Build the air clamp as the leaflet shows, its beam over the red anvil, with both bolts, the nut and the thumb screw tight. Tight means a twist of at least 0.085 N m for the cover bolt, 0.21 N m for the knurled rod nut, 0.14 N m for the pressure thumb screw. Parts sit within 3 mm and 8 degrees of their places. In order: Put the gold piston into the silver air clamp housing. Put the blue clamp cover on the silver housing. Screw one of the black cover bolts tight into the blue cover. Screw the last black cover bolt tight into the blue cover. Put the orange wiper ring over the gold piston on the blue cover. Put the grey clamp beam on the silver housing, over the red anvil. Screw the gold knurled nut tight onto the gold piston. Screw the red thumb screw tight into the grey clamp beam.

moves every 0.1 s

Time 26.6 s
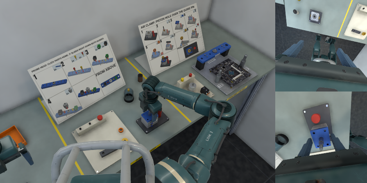C549 R512737417500600500560500420060e571671372 L408666317500600500581500558110e367632258

hold
hold
R501499500
R501497500
R500491500
R500482500
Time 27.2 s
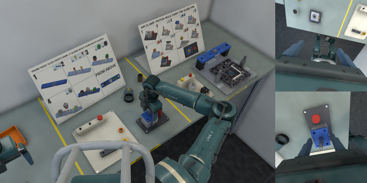C549 R512735417500600500560500420060e572670372 L408666317500600500581500558110e367632258

R500469500
R496460499
R479468497500499500500e487490509 Le501500500
R460482495
R451492495500499500500
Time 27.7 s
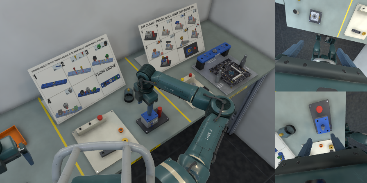C549 R503719416500600500560500420060e567666375 L408666317500600500581500558110e367632258

R450498494499499500500
R450501494500499500500
R450502494500498500500
R449504494
R449506494500499500500
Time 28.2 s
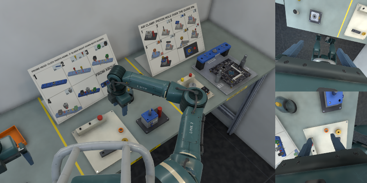C549 R475719412500600500562499422060e545666384 L408666317500600500581500558110e367632258

R450508495e458499506
R451510495500498501500
R452513494
R455518494
R463523496501499500500
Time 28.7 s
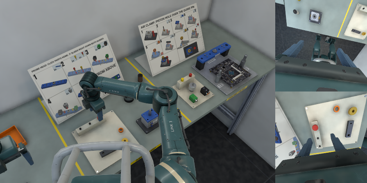C549 R449726409500600499564499423060e520668385 L408666317500600500581500558110e368632258

R473524497
R485520499500499500500
R494514500
R499508500
hold
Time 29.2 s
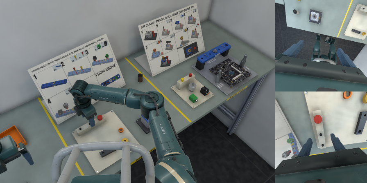C549 R441735408501600500565499424060e511673384 L408666317500600500581500558110e368632258

hold
R500506501500500501464
R501512501
R501514501
R500513501
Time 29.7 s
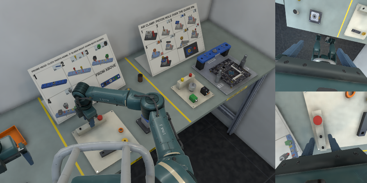C549 R441739408500600500565500424040e512675384 L408666317500600500581500558110e368632258

R500511500
R500509500
R500505500
hold
hold
R500502500500500500476
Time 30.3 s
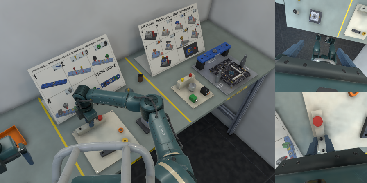C549 R441742408500600500565500424024e511676384 L408666317500600500581500558110e368632258

hold
hold
hold
hold
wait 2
R500499500
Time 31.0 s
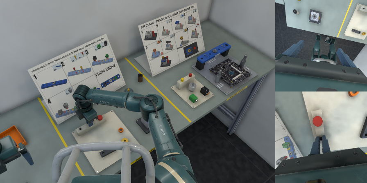C549 R441742408500600500565500424009e511676384 L408666317500600500581500558110e368632258

R500495500
R500487500
R500482500
R500485500
R500489500
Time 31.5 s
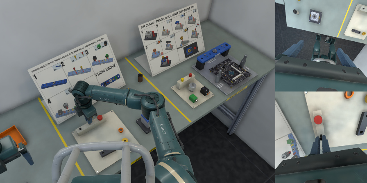C549 R441736408500600500565500424009e512674384 L408666317500600500581500558110e368632258

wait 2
R500500500
hold
R500498500500499500500
R502492500500496500500
R505483501500493500500
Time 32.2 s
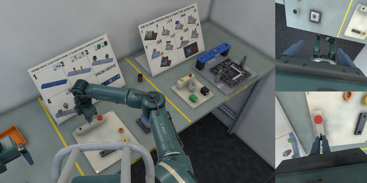C549 R441734408500600500567500426009e513672384 L408666317500600500581500558110e368632258

R516474503500487500500
R528469506500482499500
R538471508500480500500
R543477509500479500500
R547483509500479500500
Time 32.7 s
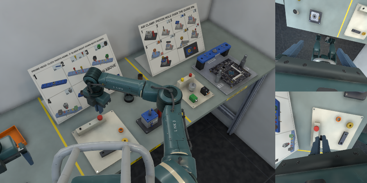C549 R457719412499600501587501451009e528666386 L408666317500600500581500558110e368632258

R549487510500479499500
R549490510500479499500
R549492510499479499500
R550494510499479500500e538498490
R550496510500479500500e537498488
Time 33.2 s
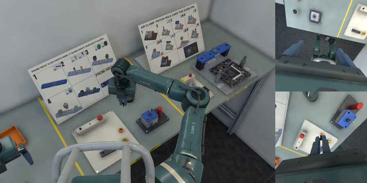C549 R484714417500600500599500490009e551665382 L408666317500600500581500558110e367632258

R550499510500479500500e534500487
R550501510500479499500e531502486
R550505510500479499500e531504484
R546511509500479500500e527506485
R529521506500482500500e516505490
